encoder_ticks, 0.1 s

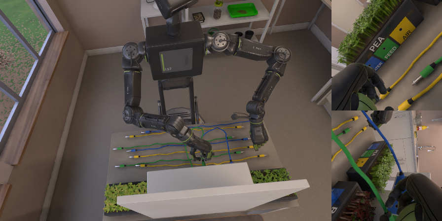R joints 53 9 -48 91 42 -66 -47, 575 64 211, 65 1 -76, 0 100 1, 6, tips 19 31 106, 18 61 109, 6 45 63, -10 43 56, -22 42 50. L joints 48 74 -74 112 32 -52 52, 457 371 59, 2 19 -98, -100 5 -1, 12, tips 18 -28 106, 18 -66 108, 6 -44 74, -10 -41 66, -22 -39 60. Torso joints 460. Base. Camera 830 -43 1035, -55 -4 -83, 7 99 -10
2655,2154,1504,3085,2529,1298,1512,6,19,31,106,18,61,109,6,45,63,-10,43,56,-22,42,50,2594,2885,1210,3325,2410,1455,2639,12,18,-28,106,18,-66,108,6,-44,74,-10,-41,66,-22,-39,60,460,0,0,2048

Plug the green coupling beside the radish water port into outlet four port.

2655,2152,1502,3081,2529,1299,1511,11,18,28,106,18,66,108,6,43,70,-10,42,59,-22,41,53,2594,2884,1210,3322,2412,1456,2637,12,17,-28,106,17,-65,107,6,-44,74,-10,-41,66,-21,-39,60,460,0,0,2048
